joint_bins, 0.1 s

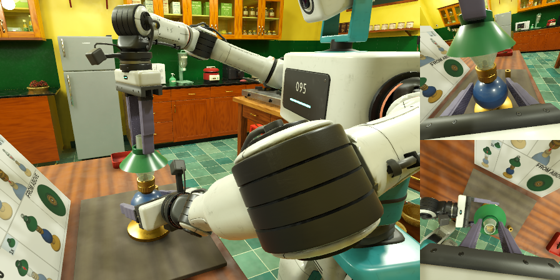R joints 112 14 -96 76 -69 95 30, 493 -45 233, 0 0 -100, 53 -85 0, 46. L joints 92 31 -127 109 -44 -24 -48, 503 -63 77, 47 -81 -34, -86 -50 0, 93. Torso joints 369. Base. Camera 414 558 435, -12 -94 -31, -99 13 -1

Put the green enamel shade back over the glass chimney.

128 128 128 128 128 128 128 134 128 128 128 128 128 128 128 240 128 128 128 128
